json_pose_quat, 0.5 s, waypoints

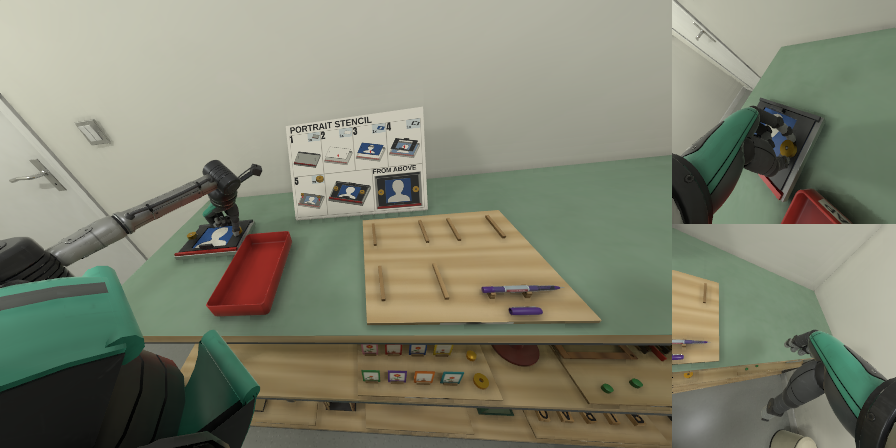R 532 -199 242, 0 0 -100, 100 0 0, 96, tips 15 -12 123, 21 106 124, 4 106 125, -13 107 122, -28 104 102. L 348 690 40, 0 0 -100, 8 -100 0, 5, tips 4 -32 124, 29 -59 125, 6 -45 69, -10 -42 61, -22 -41 56. Base. Head 41 26. Camera 167 60 408, 56 59 -58, 64 -76 -14
{"right": {"position": [0.532, -0.199, 0.242], "rotation": [0.001, -0.707, -0.707, 0.001], "gripper": 0.096, "thumb": [0.015, -0.012, 0.123], "index": [0.021, 0.106, 0.124], "middle": [0.004, 0.106, 0.125], "ring": [-0.013, 0.107, 0.122], "little": [-0.028, 0.104, 0.102]}, "left": {"position": [0.348, 0.690, 0.040], "rotation": [0.001, -0.999, -0.042, 0.002], "gripper": 0.005, "thumb": [0.004, -0.032, 0.124], "index": [0.029, -0.059, 0.125], "middle": [0.006, -0.045, 0.069], "ring": [-0.010, -0.042, 0.061], "little": [-0.022, -0.041, 0.056]}, "base": [0.000, 0.000, 0.000], "head": [0.715, 0.460]}

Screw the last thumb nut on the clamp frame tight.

{"left": {"gripper": 0.015, "thumb": [0.010, -0.024, 0.124], "index": [0.022, -0.067, 0.125], "ring": [-0.010, -0.042, 0.060], "little": [-0.022, -0.041, 0.055]}, "head": [0.713, 0.460]}
